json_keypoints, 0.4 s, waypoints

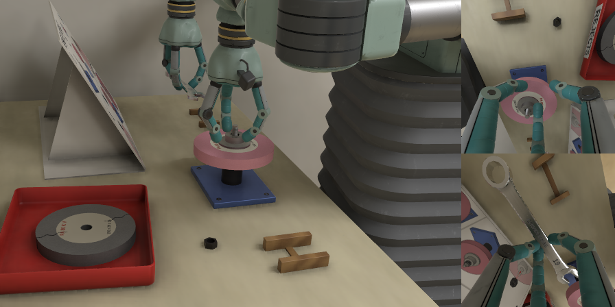R 488 -271 123, 0 0 -100, -64 77 0, 9, tips 0 -5 145, 24 12 146, -5 3 145. L 428 72 145, 0 0 -100, 85 53 0, 43, tips 0 30 146, 24 -14 146, -26 -15 146. Base. Camera 590 954 493, -17 -90 -40, -99 16 6
{"right": {"points": [488.7, -270.7, 243.4, 497.5, -282.5, 123.4, 478.7, -259.8, 123.4], "thumb": [0.0, -5.4, 144.9], "index": [24.4, 12.4, 145.9], "middle": [-4.5, 3.0, 145.4]}, "left": {"points": [428.4, 71.8, 264.6, 454.3, 88.3, 144.5, 401.4, 54.9, 144.8], "thumb": [0.0, 29.7, 146.2], "index": [24.4, -14.1, 145.9], "middle": [-25.8, -15.0, 145.9]}, "base": [0.0, 0.0, 0.000]}

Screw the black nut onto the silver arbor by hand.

{"right": {"points": [488.9, -270.9, 243.9, 499.4, -284.6, 123.9, 476.9, -257.8, 123.9], "thumb": [0.0, 14.8, 131.2], "index": [-5.2, -3.0, 128.2], "middle": [22.2, -13.1, 121.5]}, "left": {"points": [466.1, 191.0, 232.9, 476.1, 218.1, 113.0, 454.8, 165.1, 112.8], "thumb": [0.0, 26.7, 146.1], "index": [23.1, -13.4, 145.3], "middle": [-23.0, -13.5, 146.0]}, "base": [-0.4, -0.3, 0.000]}
